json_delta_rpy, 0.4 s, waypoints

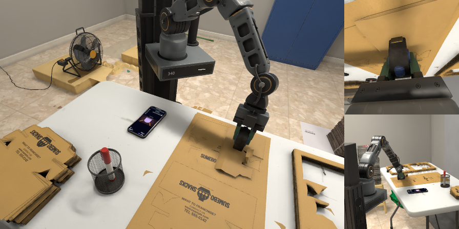R 640 37 45, 24 -27 -93, 75 67 0, 32. Camera 946 -367 514, -68 31 -66, 35 93 7

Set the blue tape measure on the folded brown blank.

{"arm": {"position": {"x": 0.0, "y": -0.3, "z": -4.9}, "grip": 0.21}}
